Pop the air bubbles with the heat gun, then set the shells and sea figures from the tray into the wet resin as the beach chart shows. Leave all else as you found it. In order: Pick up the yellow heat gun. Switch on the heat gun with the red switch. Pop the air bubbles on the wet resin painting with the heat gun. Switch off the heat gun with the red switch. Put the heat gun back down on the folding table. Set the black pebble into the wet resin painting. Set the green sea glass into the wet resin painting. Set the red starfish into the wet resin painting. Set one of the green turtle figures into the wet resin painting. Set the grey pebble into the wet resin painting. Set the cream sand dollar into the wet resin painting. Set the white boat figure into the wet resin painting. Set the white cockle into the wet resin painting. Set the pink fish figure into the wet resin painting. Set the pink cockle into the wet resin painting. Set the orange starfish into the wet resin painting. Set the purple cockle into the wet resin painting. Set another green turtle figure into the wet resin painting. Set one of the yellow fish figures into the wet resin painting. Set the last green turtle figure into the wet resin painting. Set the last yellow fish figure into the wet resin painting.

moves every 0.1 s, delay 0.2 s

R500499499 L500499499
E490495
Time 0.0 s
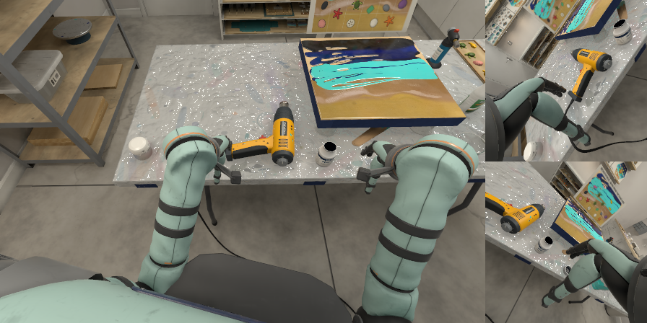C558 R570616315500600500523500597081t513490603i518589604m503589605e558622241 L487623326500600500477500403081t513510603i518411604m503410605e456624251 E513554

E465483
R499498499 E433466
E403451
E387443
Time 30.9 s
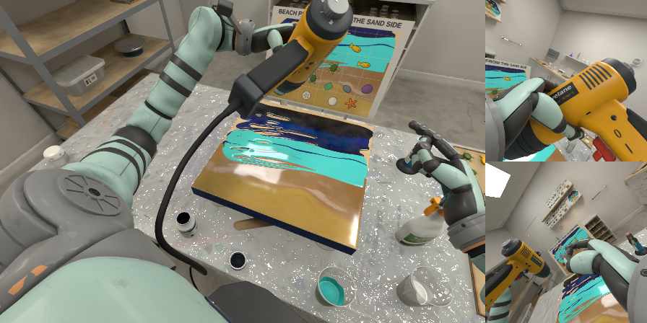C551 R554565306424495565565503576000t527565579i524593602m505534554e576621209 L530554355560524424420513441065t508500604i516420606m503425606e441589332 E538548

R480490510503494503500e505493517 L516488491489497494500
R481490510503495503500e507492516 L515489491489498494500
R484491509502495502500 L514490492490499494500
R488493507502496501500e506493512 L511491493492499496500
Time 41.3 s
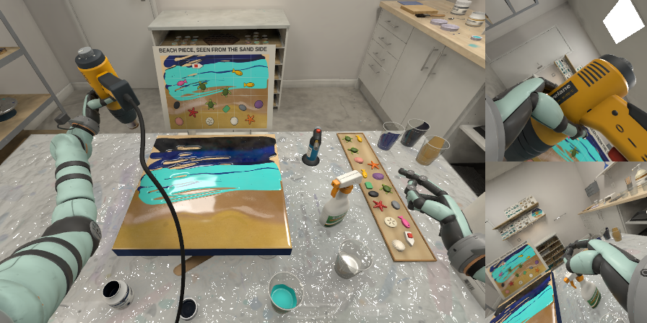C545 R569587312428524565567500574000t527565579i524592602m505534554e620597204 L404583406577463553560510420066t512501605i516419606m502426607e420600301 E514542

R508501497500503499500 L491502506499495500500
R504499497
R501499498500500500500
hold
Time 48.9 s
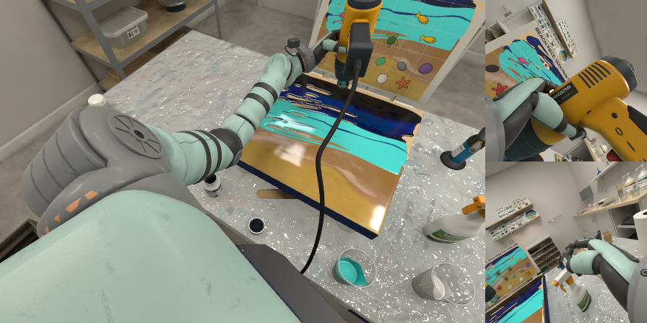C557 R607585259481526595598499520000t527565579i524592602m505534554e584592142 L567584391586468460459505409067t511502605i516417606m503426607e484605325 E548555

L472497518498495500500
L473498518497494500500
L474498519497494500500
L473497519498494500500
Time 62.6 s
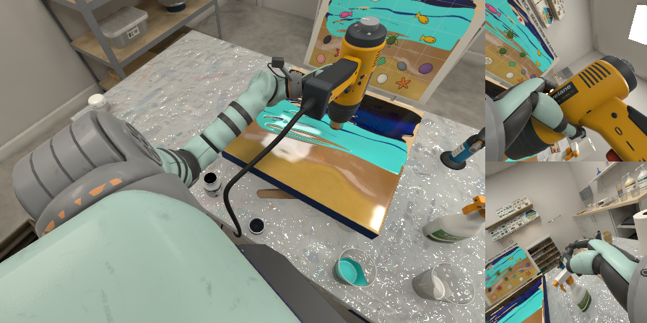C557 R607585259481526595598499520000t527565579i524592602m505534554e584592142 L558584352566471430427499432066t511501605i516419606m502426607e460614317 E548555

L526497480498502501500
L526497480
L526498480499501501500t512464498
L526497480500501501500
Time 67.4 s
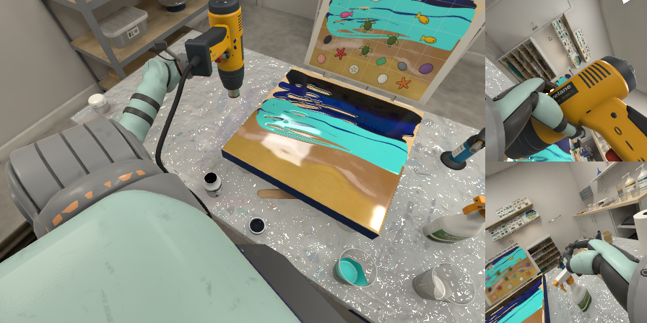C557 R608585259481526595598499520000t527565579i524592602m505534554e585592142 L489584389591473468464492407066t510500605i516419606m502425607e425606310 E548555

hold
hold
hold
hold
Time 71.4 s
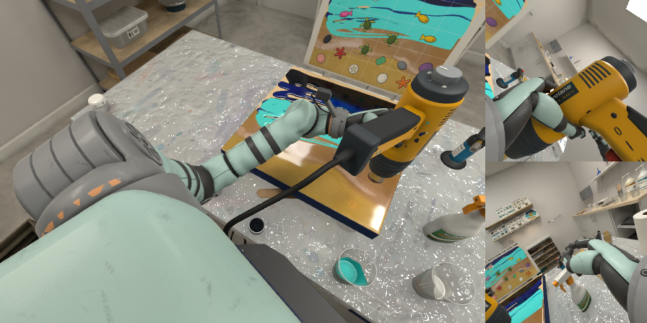C557 R607584259481526595598499520000t527565579i524592602m505534554e584592142 L574584313544468416410493456066t510500605i516419606m502425607e472618309 E548555

L506498474498506502500
L492499475498507502500
L479499486498505502500
L471499500497503503500
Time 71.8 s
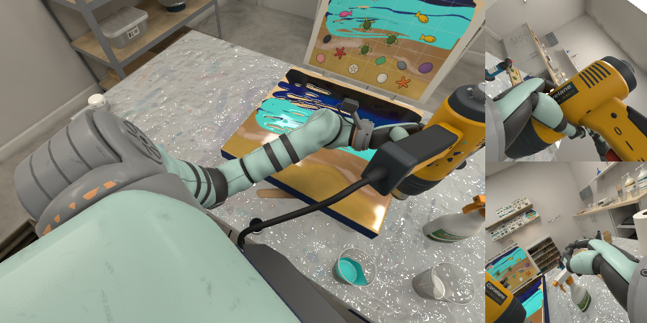C557 R607585259481526595598500520000t527565579i524592602m505534554e584592142 L580584303538467413408493463066t510500605i516419606m502425607e476618307 E548555

L470499512
L471498520498499502500e477499505
L472498522499497502500e478500501
L472498521499497502500t511465498
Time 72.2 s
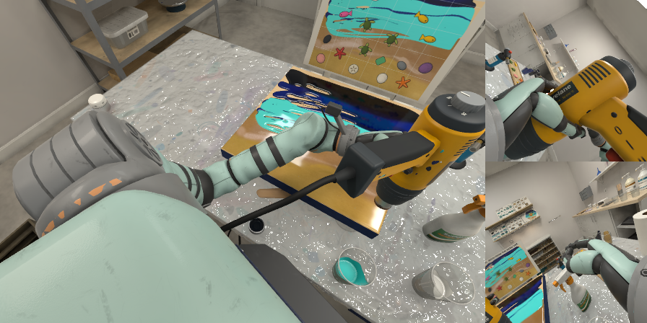C557 R607584259481526595598499520000t527565579i524592602m505534554e585592142 L569585303534465413406490468066t512500605i515419606m502425607e465619308 E548555

L471498520498498502500e478498502
L471497519498498502500
L471496519499497502500t508465498i501519502
L471497519499497501500
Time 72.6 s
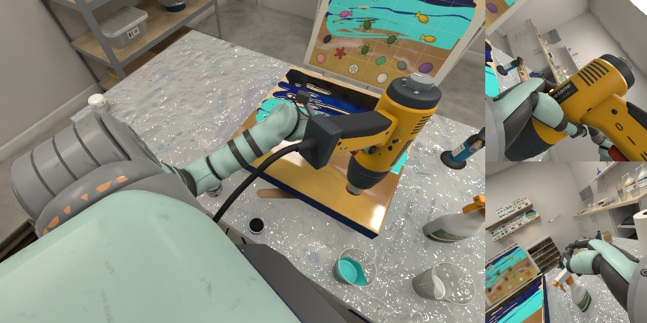C557 R607584259481526595598499520000t527565579i524592602m505534554e584592142 L557585313538465415408488464066t513500605i515418606m502425607e454618308 E548555

L471497520499498501500
L472497520499498501500t507465498
L473497520499498501500
L473498519499497501500
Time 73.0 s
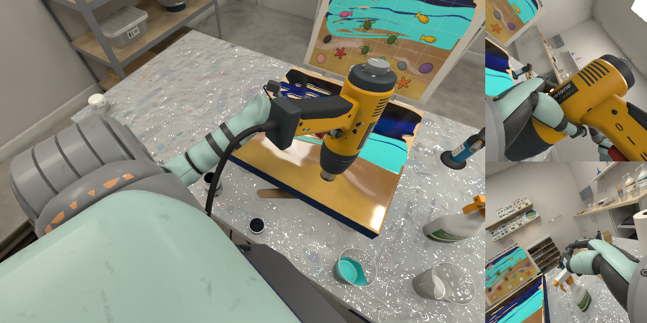C557 R607584259481526595598499520000t527565579i524592602m505534554e585592142 L546584321542465416409486460065t513500605i516419606m502425607e447617309 E548555

L472498518499495502500
L471498517500494502500
L471496517500493501500
L472495517500492501500e484496492
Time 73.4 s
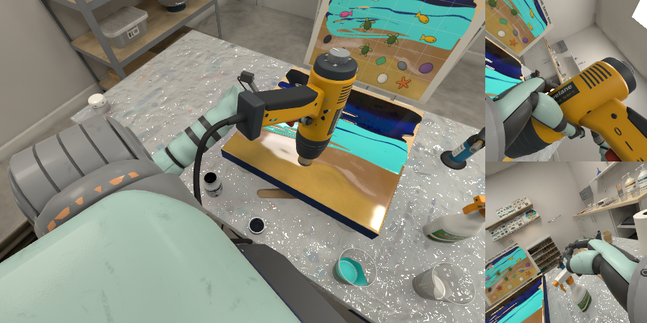C557 R607584259481526595598499520000t527565579i524592602m505534554e585592142 L532585331549465420413484453065t509499605i517419606m502424607e435613308 E548555

L473496518499492502500
L473498518499492502500
L473498518500492502500
L472498518500492502500
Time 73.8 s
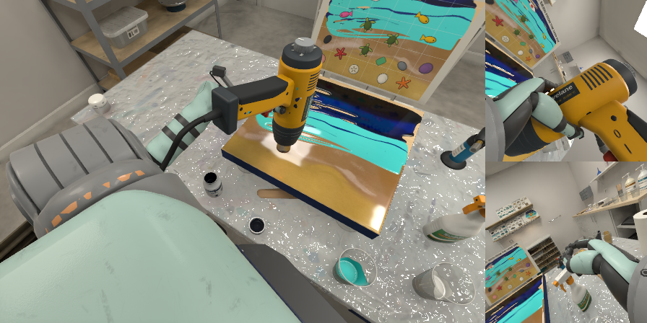C557 R608584259481526595598499520000t527565579i524592602m505534554e585592142 L522584339558467426419484444065t507499605i517419606m502424607e429612305 E548555

L471498518499492502500t515465498
L471498517499492502500
L472497516499492502500
L472497515499492502500t516465498
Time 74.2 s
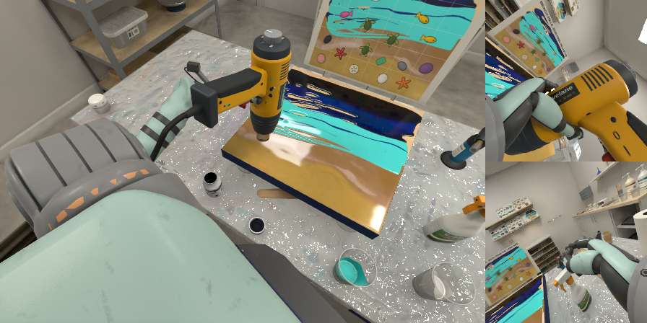C557 R608584259481526595598499520000t527565579i524592602m505534554e585592142 L510585348568469434427484433065t506499605i517419607m502424607e423610301 E548555

L473496516499492502500
L473495518499493502500t517465497i498518501
L473496518499493501500
L473497517499494501500t518465497i497518501e499500499
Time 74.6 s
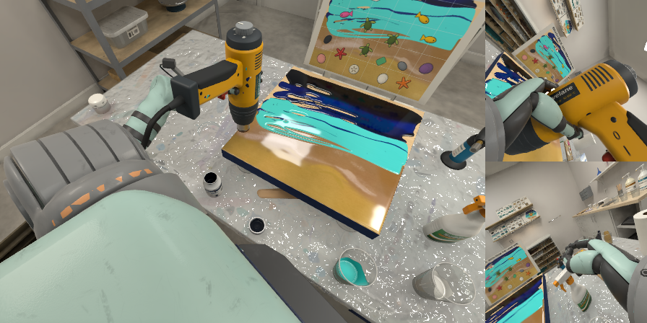C557 R608584259481526595598499520000t527565579i524592602m505534554e585592142 L498585356576471442437483424065t507499605i517419607m502424607e418607299 E548555

L473497517499495502500
L474498517499495502500e499498503
L474498517499494501500
L476498516498495501500e504501504
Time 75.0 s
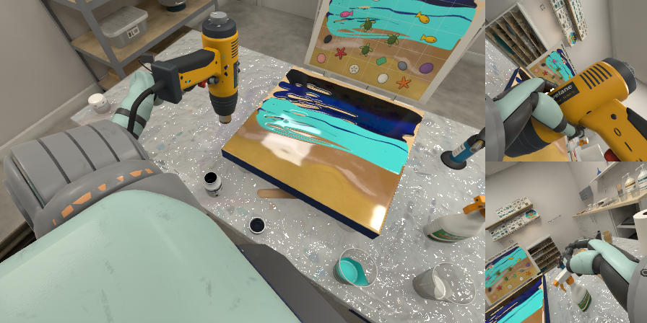C557 R608584259481526595598499520000t527565579i524592602m505534554e585592142 L485584365582472450444484419064t509499605i516421606m502424607e416606298 E548555

L486497509498497501500
hold
L501497498
hold
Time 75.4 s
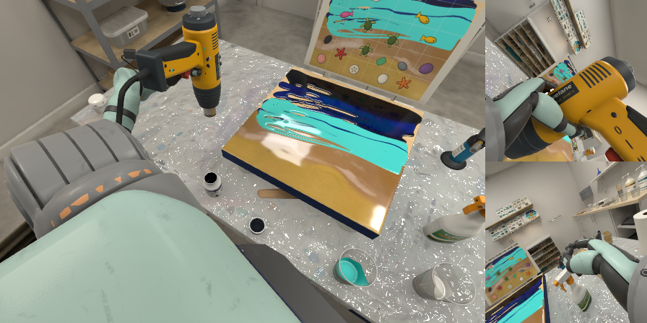C557 R608584259481526595598499520000t527565579i524592602m505534554e585592142 L476585372586473456451483415064t511499605i515421606m502424607e418607299 E548555

hold
hold
hold
hold
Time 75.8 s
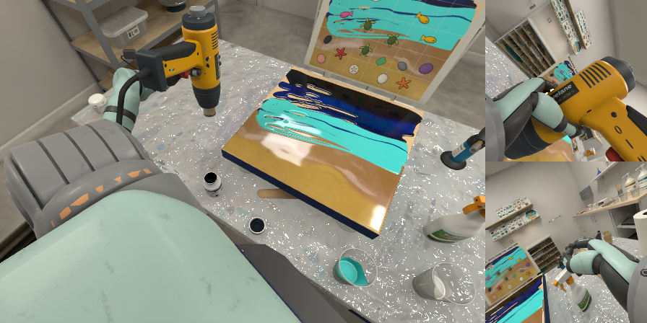C557 R608585259481526595598499520000t527565579i524592602m505534554e585592142 L476585372586473456451483414064t511499605i515421606m502424607e418607299 E548555

L501497498499501501500
hold
hold
L500496499t513466497
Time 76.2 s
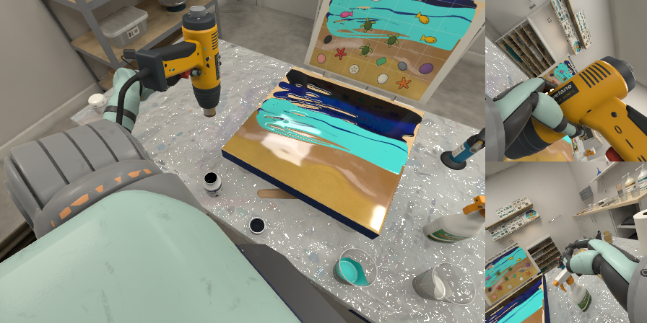C557 R608585259481526595598499520000t527565579i524592602m505534554e585592142 L476585372586473455450484415064t511499605i515421606m502424607e418607300 E548555

hold
hold
hold
hold
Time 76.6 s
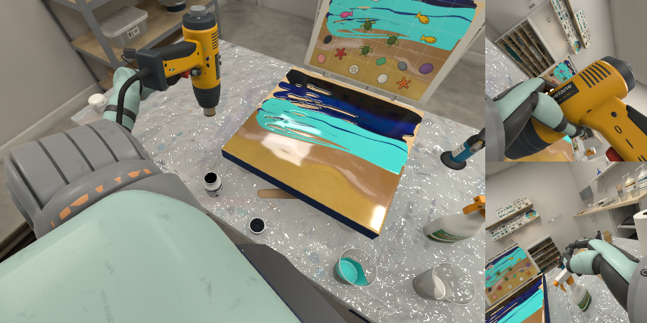C557 R608585259481526595598499520000t527565579i524592602m505534554e585592142 L476585372586474455450484415064t511499605i515421606m502424607e418607300 E548555

hold
hold
hold
Lt512466498i500517502
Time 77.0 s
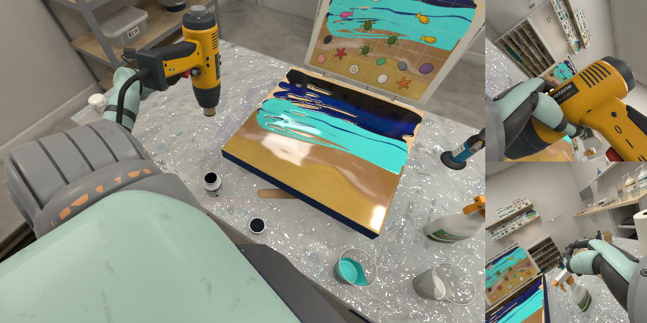C557 R608585259481526595598499520000t527565579i524592602m505534554e585592142 L476585372586474455450484415064t511499605i515421606m502424607e418607300 E548555

hold
hold
R497497500501499500500 L503492498499501500500
R493496502501497501500 L506485499500502500500
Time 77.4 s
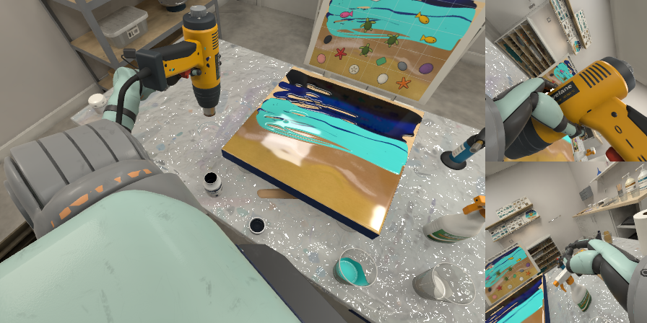C557 R608585259481526595598499520000t527565579i524592602m505534554e585592142 L476585372586473455450483415065t511499605i516419606m502424607e418607300 E548555

R488494505502496502500 L511478501500504500500
R484491508503495502500 L515471502501505500500
R481489511504493502500 L519465503502505500500
R478488513505491503500 L523461503502506500500
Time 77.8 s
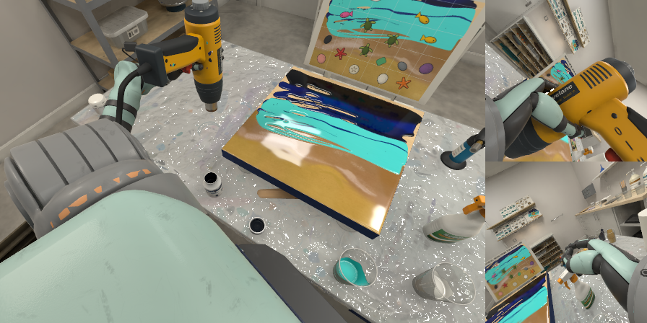C557 R603583262476523594597501524000t527565579i524592602m505534554e586593145 L479579373583474451447485417065t509499605i517419606m502424607e418605305 E548555

R477488513505491503500 L527461501502507499500
R478488513505492503500e504510517 L529464498502506499500
R483490509504493503500e490524520 L524473495501504500500
R488493505502495502500e473539525 L518481493500503500500t516465498
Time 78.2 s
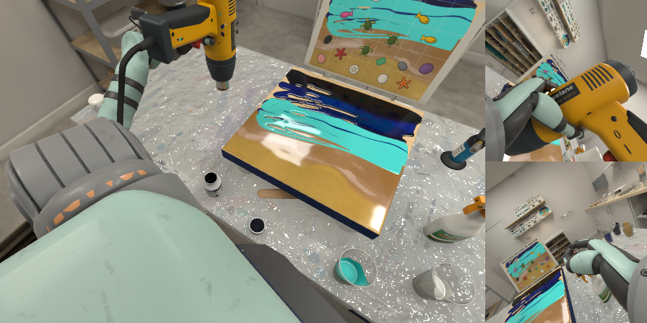C557 R594578267465517592594502535000t527565579i524592602m505534554e588595149 L488565374579475443440491421065t507499605i517419606m502424607e420601314 E548555

R490493504502496501500e457548535 L515485493500503500500
R490493505502497501500e434556558 L514486493500503501500
R488493506503496501500e426547570 L517485492500503501500t517465497i497518501
R481491509504493502500e456523549 L527484488500504500500
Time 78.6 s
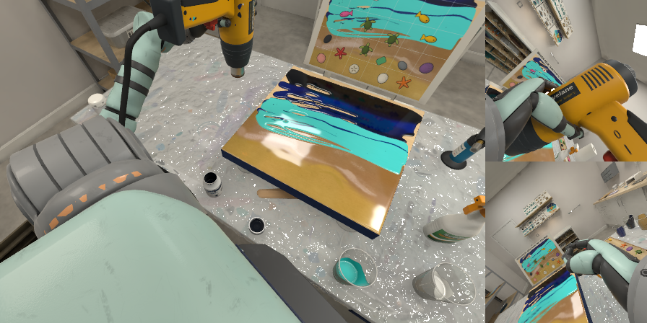C557 R588575271457512590590503543000t527565579i524592602m505534554e577611161 L497557372575477438435495424065t508499605i517419607m502424607e424599320 E548555

R478488512504492503500e496503519 L537483484501505500500
R479488512504492503500e511498508 L543485480502506501500t518465497
R479488512505491503500 L543488478502505501500
R477488512505491503500 L541489478501505500500
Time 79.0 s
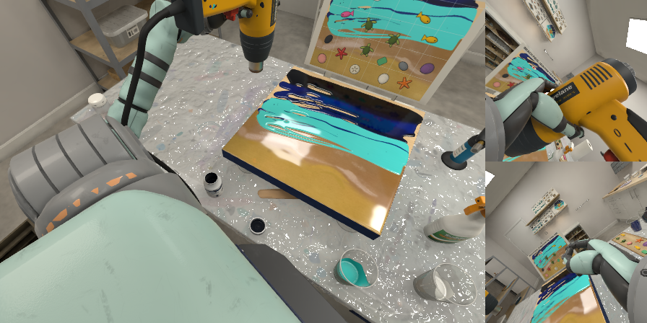C558 R579571277448505585585504552000t527565579i524592602m505534554e561623182 L512551367570478431430498429064t509499605i516421606m502424607e432597326 E548555

R475488513505492503500e508498511 L539489479501505500500
R474488514505492503500 L538490481502505501500
R476487514505491503500e509497514 L539491481502505501500
R477487514505492503500e515495514 L540491480502504501500
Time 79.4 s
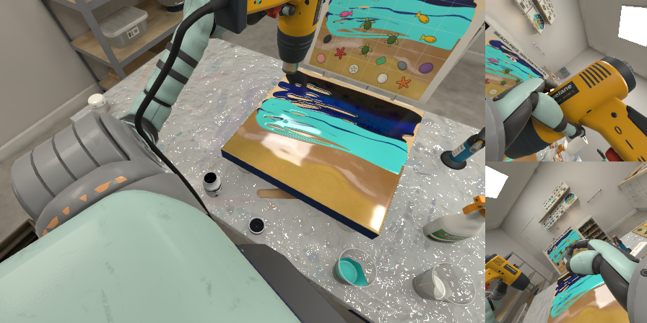C557 R569566283438497579579503562000t527565579i524592602m505534554e562622186 L527548359564481425424502435064t511499605i515421606m502425607e439598331 E548555

R478487515504493503500e515495516 L541491479502504501500
R478486516503494502500e515493520 L540490478501505501500
R479485517503495501500e517490521 L537490479501505501500t514465497
R479486518502496501500e517489522 L533491481501504500500
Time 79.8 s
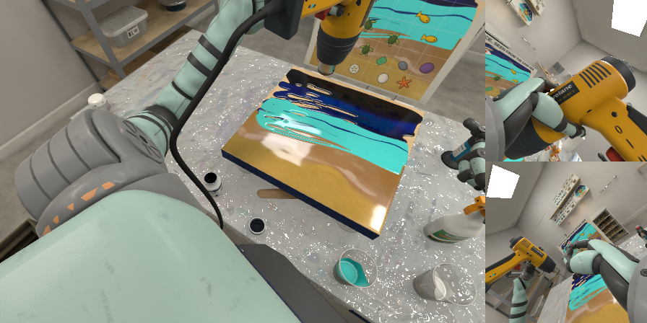C557 R557560291429489569570502572000t527565579i524592602m505534554e568620196 L547545349556485419419507442064t511499605i515421606m502425607e456596337 E548555

R480486519501498501500e516489525 L528492483501503501500
R482485519501499501500e515487527 L520494488501502501500
R483485519e513486527 L513495493
R485487517e510487525 L506495496
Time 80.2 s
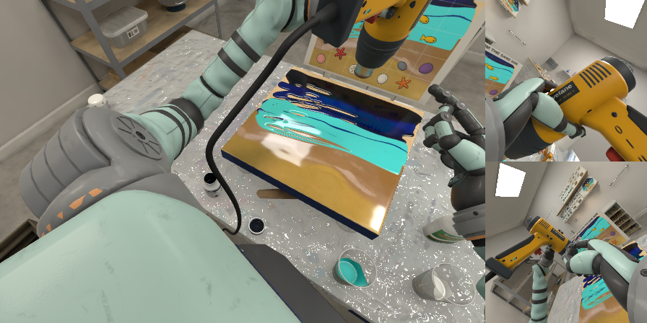C557 R548554300426486565566501575000t527565579i524592602m505534554e575615207 L560542342551487415415510448064t511499605i515421606m502425607e466594339 E548555

R488489513e508489520 L501497497t513465497
R491492508 L499497497499500502500
R494495504e504494508
R497497501 L500497498499499502500
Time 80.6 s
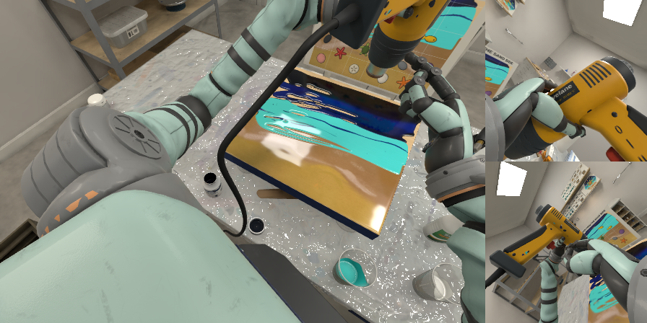C558 R542550307426485565566501575000t527565579i524592602m505534554e578611214 L563542341550487415415510448064t511499605i515421606m502425607e468594339 E548555

hold
L500497498499500502500
R500498497
L500497498499500502500t512465498i500517502
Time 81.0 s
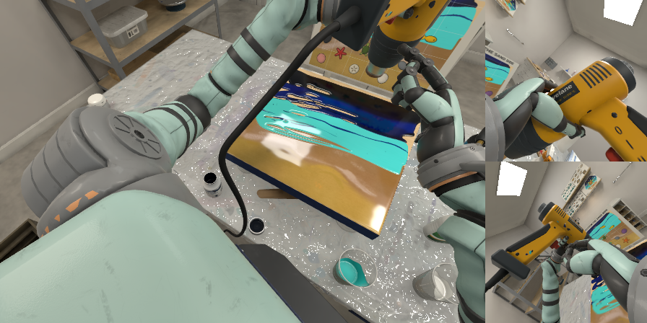C557 R541549309426485565566501575000t527565579i524592602m505534554e579609217 L563542341551488415415510448064t510499605i515421606m502425607e468593339 E548555

hold
hold
hold
hold
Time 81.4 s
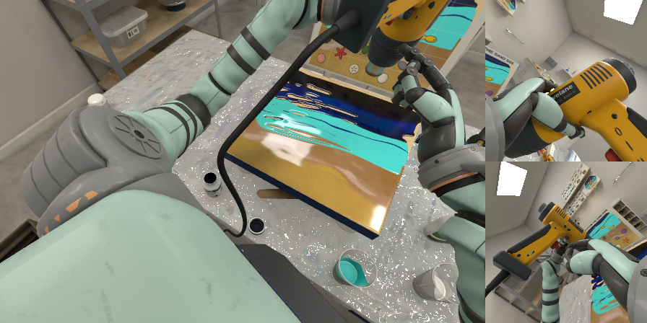C557 R541549309426485565566501575000t527565579i524592602m505534554e579609217 L563542341551488415415510448065t509500605i516419606m502425607e468593339 E548555

hold
Lt516465498
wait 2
R498498499
R497497501e506495503
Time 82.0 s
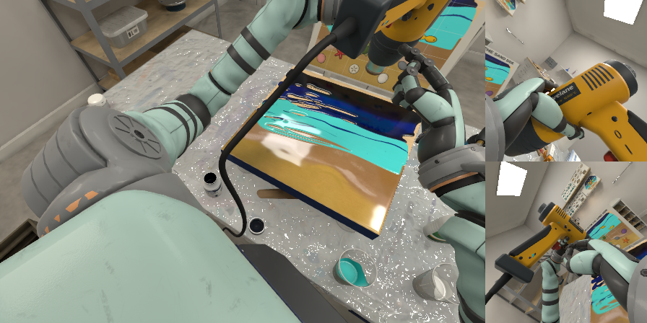C557 R541549309426485565566501575000t527565579i524592602m505534554e579609217 L563542341551488415415510448065t508500605i517419607m502425607e468593339 E548555

R496495503 Lt517464497i498518501m501518496
R494495504e505493508
R493495505
R493495506e503492510
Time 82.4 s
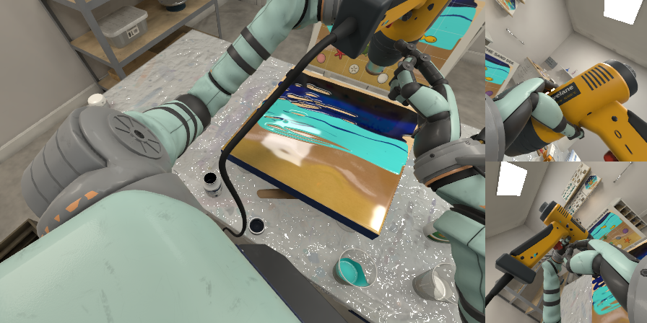C557 R539548311426485565566501575000t527565579i524592602m505534554e580607219 L563542341551488415415510448064t508499605i516421607m502425607e468593339 E548555

R491495507 L499497497
R491494507e502492511
R493494505
R495495504 Lt517465497m501519496
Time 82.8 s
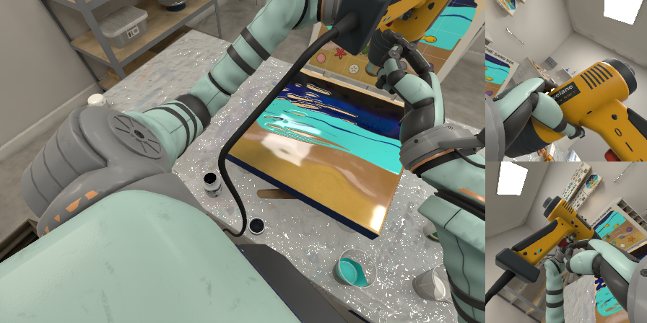C557 R536547315426485565566502575000t527565579i524592602m505534554e580605223 L563542341551488415415510448064t509499605i516421607m502425607e467593339 E548555

R496496503
R497497501
R498497499
hold
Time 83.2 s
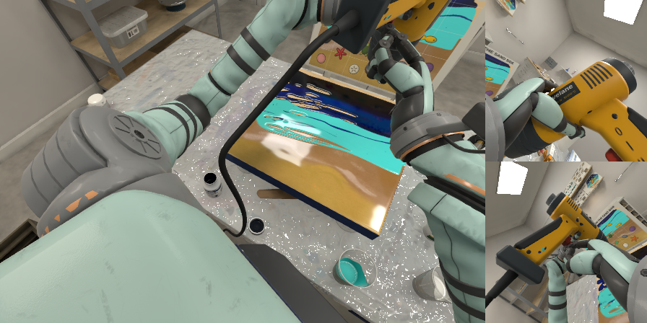C557 R534545317426485565566502575000t527565579i524592602m505534554e580603226 L563542341551488415415510448064t510499605i516421606m502425607e467593339 E548555

hold
hold
R501498497
R503497497
R504496498
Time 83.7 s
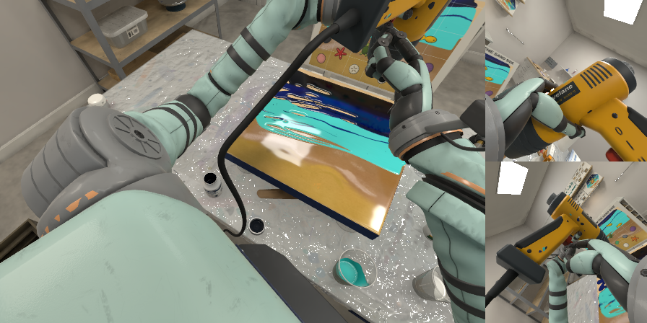C557 R534545317426485565566501575000t527565579i524592602m505534554e579603227 L563542341551488415415510448064t510499605i516421606m502425607e467593339 E548555

R504497499
R504498500
R504498501
R504498502
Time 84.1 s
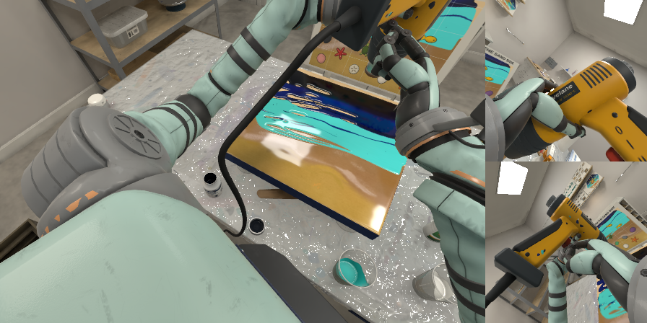C557 R536544318425486565566501575000t527565579i524589603m505534554e581602227 L563542341551488415415510448064t511499605i516421606m502425607e467593339 E548555

R503499501i501505498
R502499500
R502499500
R502498500i500505498 Lt514465497
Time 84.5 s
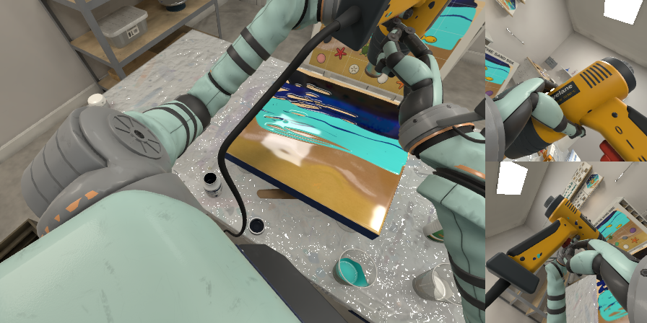C557 R537545319425485565566501575000t527565579i524589603m505534554e582602227 L563542341551488415415510448064t511499605i516421606m502425607e467593339 E548555

R502498500i500505498
Ri500504499
R501499499
hold
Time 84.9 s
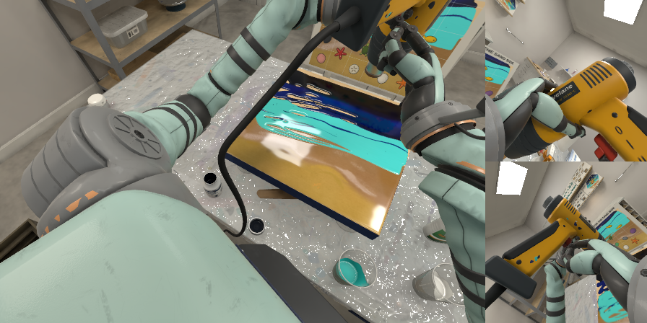C557 R538545320426485565566501575000t527565579i524592602m505534554e582601227 L563542341551488415415510448064t511499605i516421606m502425607e467593339 E548555

hold
R501501494
R502504491i501504498
R506506486i501504498
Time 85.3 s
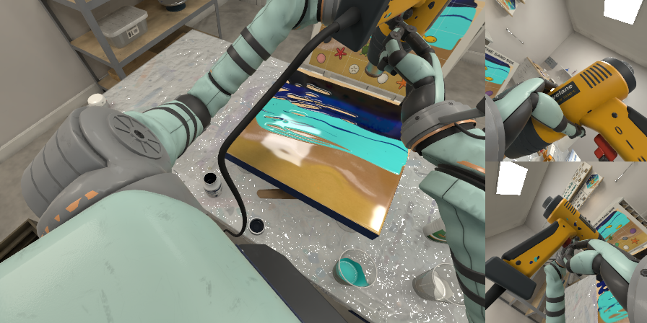C558 R538545319426485565566501575000t527565579i524592602m505534554e582602226 L563542341551488415415510448064t511499605i516421606m502425607e468593339 E548555

R510507482
R514509478i500499500
R516510476500500499500i499497501e518502470 L500497498
R519511477498500497500 L498499500500500503500
